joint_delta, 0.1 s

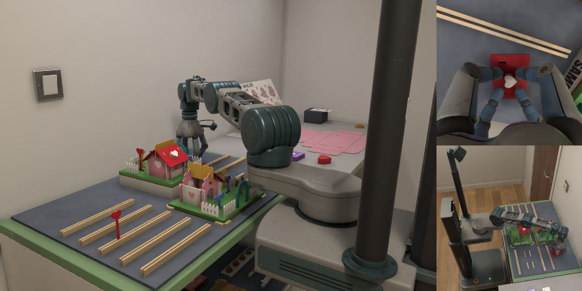R joints 7 24 72 28 0 80 -92, 697 -299 34, 0 0 -100, 48 88 0, 38, tips 0 -28 157, 28 0 158, 0 28 157, -28 0 157. Torso joints 596. Base. Camera -152 761 470, 54 -80 -27, -83 -56 0

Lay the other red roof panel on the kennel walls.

R498502500502503497498501t500500500m500501501r500500500 B500500500
